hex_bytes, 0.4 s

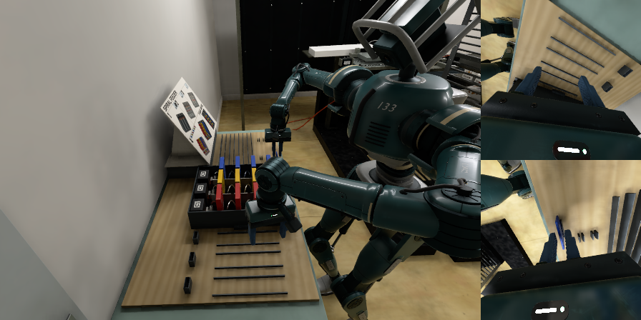R 139 618 984, 0 100 0, -100 0 -1, 17. L 46 529 440, -4 100 5, -96 -3 -26, 72. Base. Camera 678, -3 55 84, 100 5 0

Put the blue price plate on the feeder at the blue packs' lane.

7FF8007FF8018007EFFFF80080080080080080058F800800800
